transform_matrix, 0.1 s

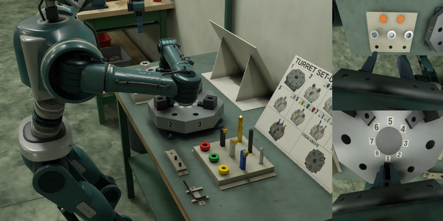R 401 -11 105, 0 0 -100, 28 -96 0, 14. L 405 360 282, 0 0 -100, -22 -98 0, 54. Base. Camera -49 -1308 798, 28 84 -47, 94 -34 -4
right matrix: 0.961 0.277 0.001 0.401 0.277 -0.961 0.002 -0.011 0.001 -0.002 -1.000 0.105; gripper: 0.014
left matrix: 0.976 -0.219 0.003 0.405 -0.219 -0.976 -0.001 0.360 0.003 0.000 -1.000 0.282; gripper: 0.054
base: 0.000 0.000 0.000

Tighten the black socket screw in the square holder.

right matrix: 0.730 0.683 0.001 0.401 0.683 -0.730 0.002 -0.011 0.002 -0.001 -1.000 0.105
